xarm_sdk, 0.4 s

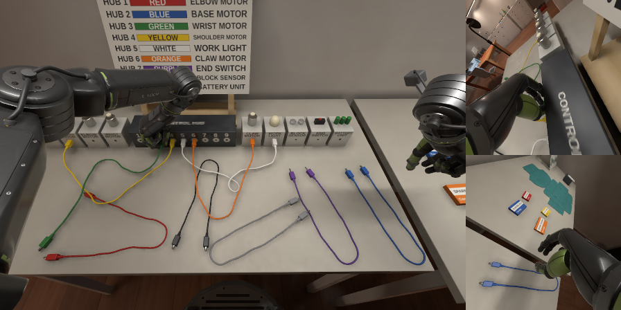R 383 -428 145, 3 0 -100, -1 -100 0, 23, tips 15 28 125, 24 66 126, 6 65 126, -10 41 66, -21 39 60. L 542 223 45, -5 1 -100, 24 -97 -2, 4, tips 12 -36 124, 26 -55 126, 3 -55 125, -10 -43 56, -22 -42 51. Base. Head 0 52. Camera 95 -1 551, 62 0 -79, 0 -100 0
right.set_servo_cartesian([383.2, -428.5, 144.9, -179.8, -1.9, -0.4])
right.set_gripper_position(199)
right.move_thumb(14.7, 27.9, 124.5)
right.move_index(23.5, 65.5, 125.6)
right.move_middle(5.9, 65.4, 125.8)
right.move_ring(-9.7, 40.6, 66.2)
right.move_little(-21.0, 38.9, 59.9)
left.set_servo_cartesian([542.3, 223.0, 45.0, -178.9, 2.8, 14.0])
left.set_gripper_position(38)
left.move_thumb(11.9, -35.5, 124.2)
left.move_index(25.7, -54.9, 126.1)
left.move_middle(2.7, -54.8, 125.1)
left.move_ring(-9.7, -43.0, 55.6)
left.move_little(-21.8, -41.7, 51.2)
base.move(0.0, 0.0, 0.0)
head.move(0.0, 51.9)

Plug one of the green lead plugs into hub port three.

right.set_servo_cartesian([384.4, -428.8, 144.3, -179.8, -1.8, -0.4])
right.set_gripper_position(198)
right.move_thumb(14.7, 27.6, 124.8)
right.move_index(23.4, 66.0, 125.7)
right.move_middle(5.9, 65.3, 124.9)
right.move_ring(-9.8, 40.8, 65.7)
right.move_little(-20.8, 38.9, 60.0)
left.set_servo_cartesian([539.7, 224.3, 44.6, -179.4, 1.6, 10.0])
left.set_gripper_position(0)
left.move_thumb(18.7, -64.7, 111.6)
left.move_index(20.2, -39.5, 119.4)
left.move_middle(5.1, -41.0, 117.5)
left.move_ring(-9.8, -42.6, 55.6)
left.move_little(-21.2, -40.9, 51.8)
base.move(0.3, -0.1, -0.1)
